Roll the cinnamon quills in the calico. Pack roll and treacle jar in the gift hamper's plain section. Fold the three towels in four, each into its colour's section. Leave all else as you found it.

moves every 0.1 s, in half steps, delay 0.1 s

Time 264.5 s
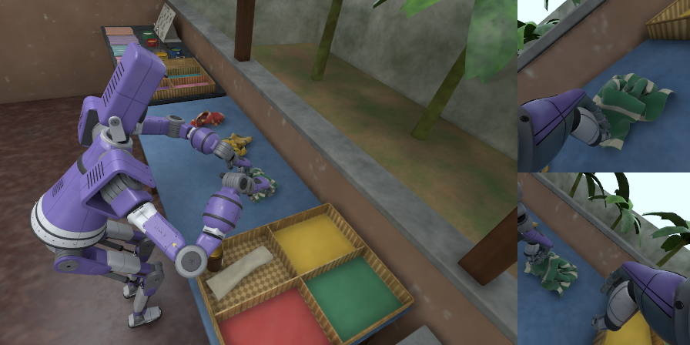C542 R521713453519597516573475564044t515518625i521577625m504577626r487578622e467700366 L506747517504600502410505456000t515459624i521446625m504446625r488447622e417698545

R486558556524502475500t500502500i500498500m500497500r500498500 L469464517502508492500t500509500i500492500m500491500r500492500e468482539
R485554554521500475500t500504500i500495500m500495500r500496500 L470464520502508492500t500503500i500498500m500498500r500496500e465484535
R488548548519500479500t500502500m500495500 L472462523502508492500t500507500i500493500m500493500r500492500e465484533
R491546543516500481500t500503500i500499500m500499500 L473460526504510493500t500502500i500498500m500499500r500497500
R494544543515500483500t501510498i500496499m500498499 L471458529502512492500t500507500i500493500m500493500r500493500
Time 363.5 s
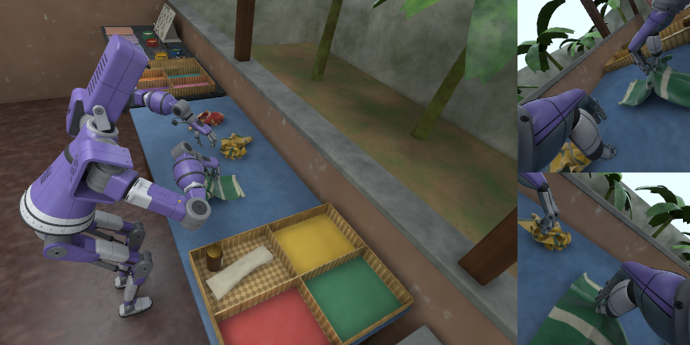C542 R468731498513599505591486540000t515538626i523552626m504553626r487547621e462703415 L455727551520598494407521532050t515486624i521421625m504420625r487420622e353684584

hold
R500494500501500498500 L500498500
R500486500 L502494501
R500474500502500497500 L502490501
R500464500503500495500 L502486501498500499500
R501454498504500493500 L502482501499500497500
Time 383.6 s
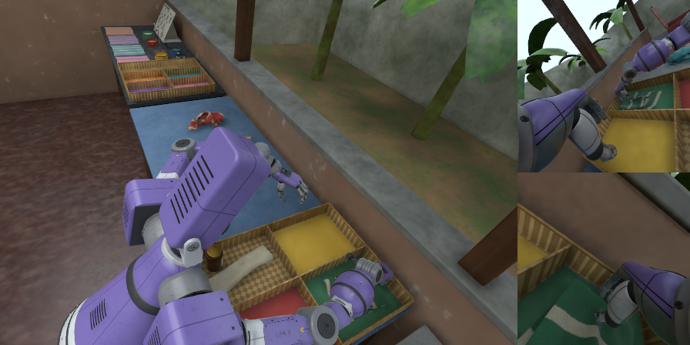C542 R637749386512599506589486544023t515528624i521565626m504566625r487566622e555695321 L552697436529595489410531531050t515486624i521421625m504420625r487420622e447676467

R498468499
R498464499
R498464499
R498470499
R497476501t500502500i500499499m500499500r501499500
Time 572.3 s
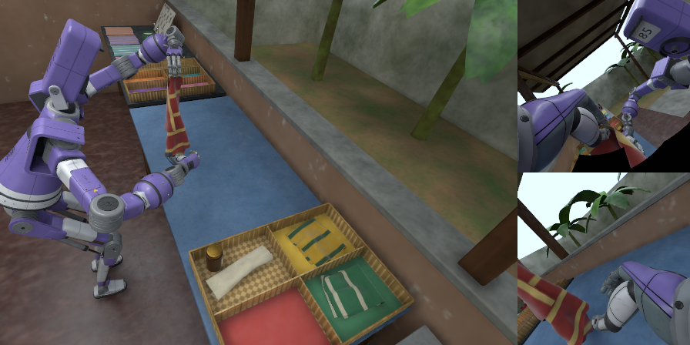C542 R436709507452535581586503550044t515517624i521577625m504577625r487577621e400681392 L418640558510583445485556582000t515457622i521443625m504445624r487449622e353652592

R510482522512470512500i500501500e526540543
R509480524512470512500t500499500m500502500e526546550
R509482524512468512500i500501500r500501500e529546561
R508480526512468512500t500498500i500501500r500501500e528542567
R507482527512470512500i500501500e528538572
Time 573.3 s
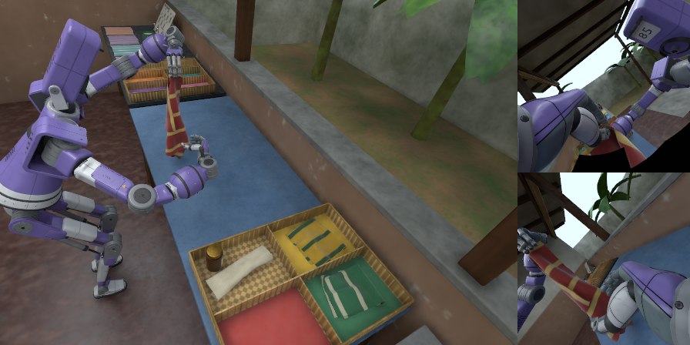C542 R439699519412507546546503589051t515514624i521580625m504580625r487581621e414700425 L418640558510583445485556582000t515457622i521443625m504445624r487449622e353652592

R497490529506482506500t500498500m500501500
R494492529506486506500i500501500m500501500r500502500
R491494527504490505500i500501500
R487498527
R482500527500498500500
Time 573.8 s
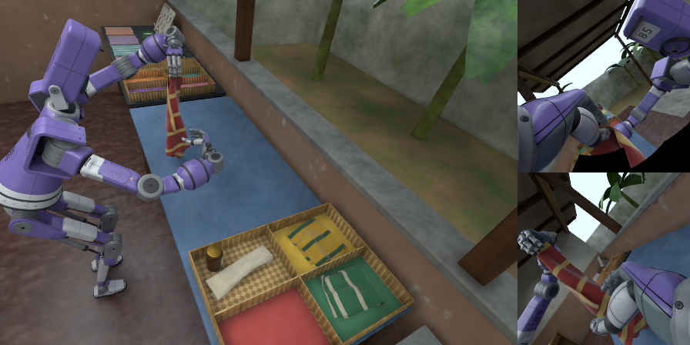C542 R437696526406500534534500594054t515512624i521581625m504581625r487582621e416701442 L418640558510583445485556582000t515457622i521443625m504445624r487449622e353652592

R474500529
R470500531
R467500532
R467498532
R472500532
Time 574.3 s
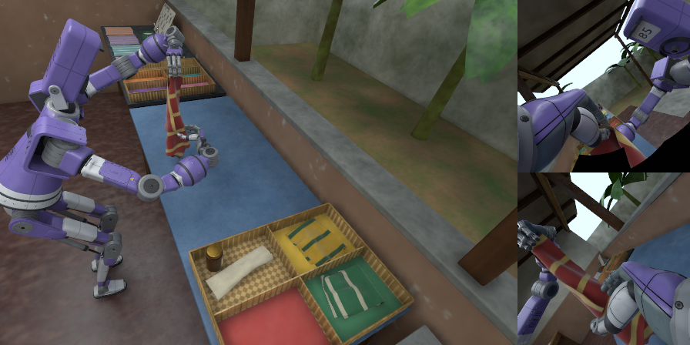C542 R430696534406500533533500594054t515512624i521581625m504581625r487583621e415704444 L418640558510583445485556582000t515457622i521443625m504445624r487449622e353652592

R474500533
R475500534
R478500534
R480502535e500500516
R481502533e501498514
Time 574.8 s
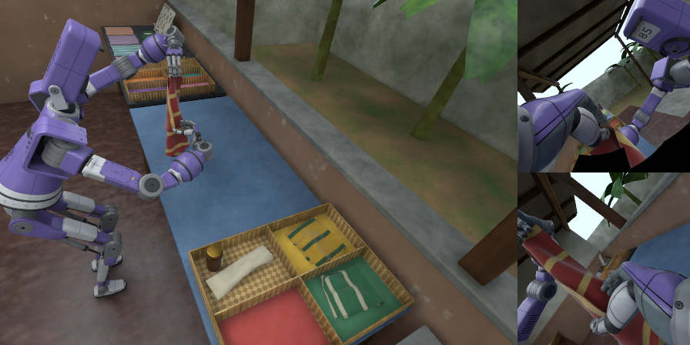C542 R423696544406500533533500594054t515512624i521581625m504581625r487583621e414706447 L418640558510583445485556582000t515457622i521443625m504445624r487449622e353652592

R482500531
R483500529
R488498525
R490498517
R493500512
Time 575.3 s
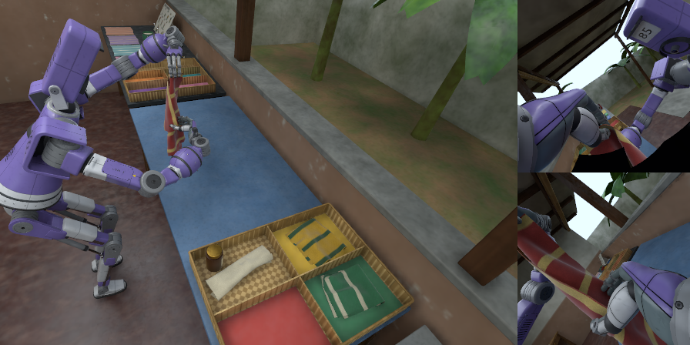C542 R419696551406500533533500594054t515512624i521581625m504581625r487583621e414706452 L418640558510583445485556582000t515457622i521443625m504445624r487449622e353652592

hold
hold
hold
hold
hold
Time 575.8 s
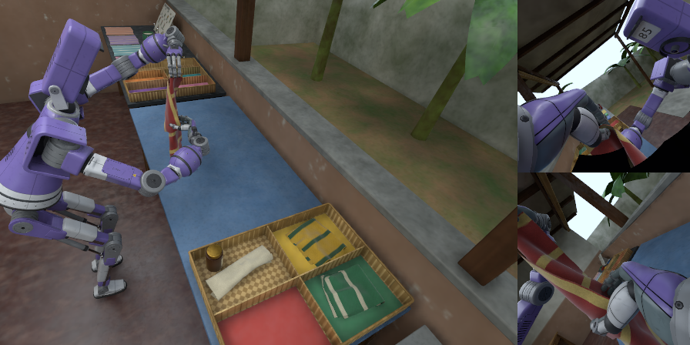C542 R418696552406500533533500594054t515512624i521581625m504581625r487583621e414706453 L418640558510583445485556582000t515457622i521443625m504445624r487449622e353652592

hold
R501500498t500504500i500497500m500497500r500497500
R504500498t500505500i500498500m500499500r500493500
R506502494t500503500i500498500m500498500r500498500
R507502492t500504500i500495500m500495500r500495500
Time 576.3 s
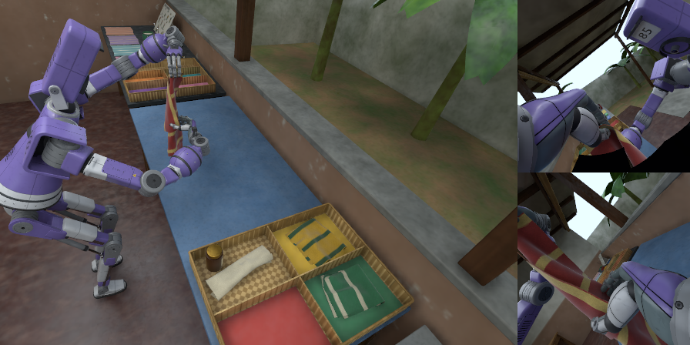C542 R419696552406500533533500594049t515515624i521579625m504580625r487578621e414706453 L418640558510583445485556582000t515457622i521443625m504445624r487449622e353652592

R505502491t500504500r500495500
R505500491t500507500i500493500m500493500r500492500
R504500493t500509500m500495500r500495500
R505502496t500503500i500495500m500495500r500495500
Rt500503500i500495500m500495500r500496500
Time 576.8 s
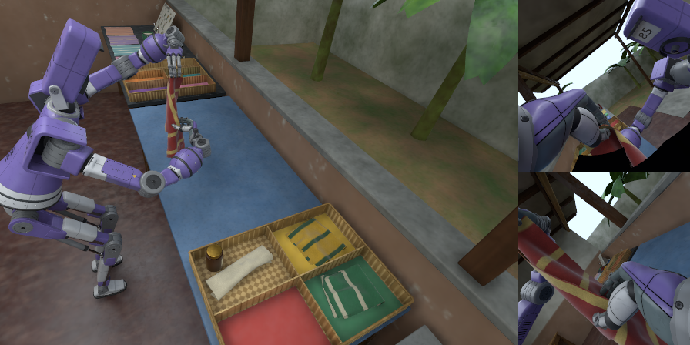C542 R420697550406500533533500594032t515524624i521571625m504571625r487571621e414706451 L418640558510583445485556582000t515457622i521443625m504445624r487449622e353652592

R500500500t500503500m500496500
Rt500506499m500499499r500496500
Rt501513498i500494499m500497499r500496500
Rt501517496i500491498m500495499r500496500
Rm500495499
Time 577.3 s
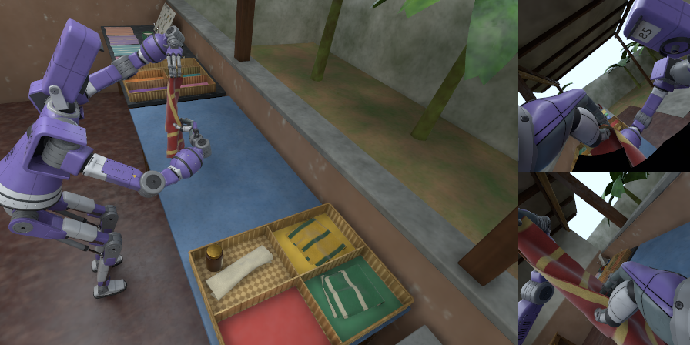C542 R420697550406500533533500594018t515532623i521565625m504567625r487565621e414706451 L418640558510583445485556582000t515457622i521443625m504445624r487449622e353652592

Rt501509497i499494498m500495499r500497500
Rt501505498i499496499m500496499r500496500
hold
Ri500496499m500498500r500497500
Rt500504499m500498500
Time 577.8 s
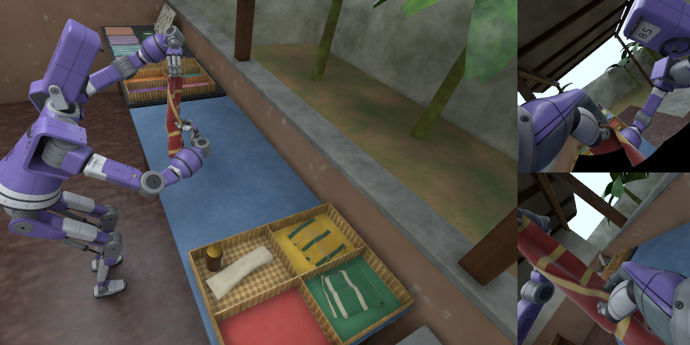C542 R420697550406500533533500594002t516543620i520559623m504560623r487560621e414706451 L418640558510583445485556582000t515457622i521443625m504445624r487449622e353652592

Ri500496499m500498500r500498500
Rt500505499i500496499m500498500
Ri500495499m500497500r500498500
Rt501506499
Rt501506498i500494499m500497499r500498500
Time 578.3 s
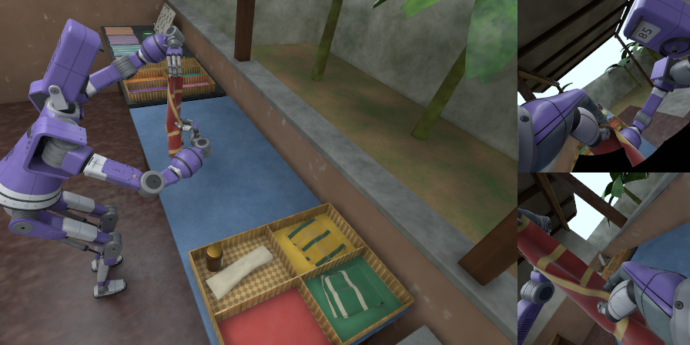C542 R420697550406500533533500594001t516543621i521558624m504559624r487557621e414706451 L418640558510583445485556582000t515457622i521443625m504445624r487449622e353652592

Rt501507498m501497499
Ri500493498m501496499r500498500
Rt500508497i500492498
Rm500496499r500498500
Rt500509497
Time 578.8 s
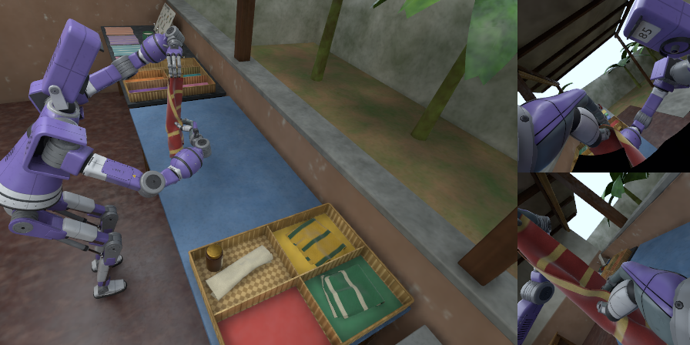C542 R420697550406500533533500594001t516542622i521558625m505558625r487555622e414706451 L418640558510583445485556582000t515457622i521443625m504445624r487449622e353652592

Ri499492497m500496499
Rr500499500
Rt500510496i499491497m500495498
Rr500499500
hold
